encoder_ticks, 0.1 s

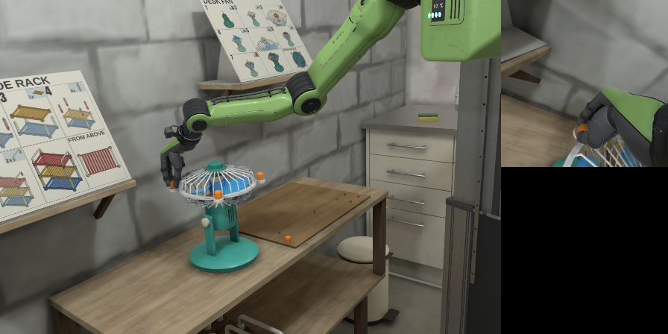R joints 20 37 65 -70 72, 515 -560 244, 9 0 -100, 19 -98 2, 8, tips 14 34 124, 24 56 126, 6 58 125, -10 43 55. Torso joints 942. Base. Camera 865 609 613, -43 -86 -27, -88 47 -7
2280,2464,2784,1251,2868,8,14,34,124,24,56,126,6,58,125,-10,43,55,942,0,0,2048

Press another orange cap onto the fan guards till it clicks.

2286,2459,2762,1266,2863,0,15,46,120,22,48,123,6,51,122,-10,42,56,942,0,0,2048
